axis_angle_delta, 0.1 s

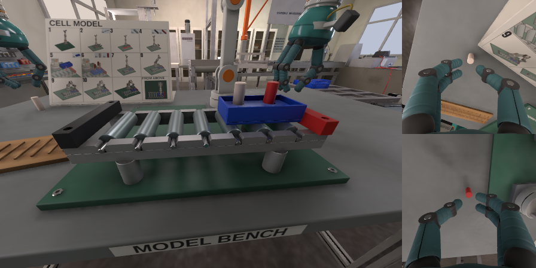R 564 -208 75, -1 6 -100, -17 98 6, 24, tips 0 -21 146, 12 20 147, -12 20 146. L 573 547 74, -4 4 -100, 64 -77 -6, 25, tips 0 22 146, 12 -20 147, -12 -20 147. Base. Head 3 30. Camera 188 6 138, 87 5 -50, 6 -100 0

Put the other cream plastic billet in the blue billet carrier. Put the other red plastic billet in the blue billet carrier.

right position: 0.0 0.0 0.0; gripper: 2.4; thumb: 0.0 0.0 0.0; index: 0.0 0.0 0.0; middle: 0.0 0.0 0.0
left position: 0.1 0.1 -0.2; rotation: 0.57 -0.71 0.43 0.4; gripper: 2.5; thumb: 0.0 0.0 0.0; middle: 0.0 0.0 0.0
base: 0.0 0.0 0.0
head: 0.0 -0.1
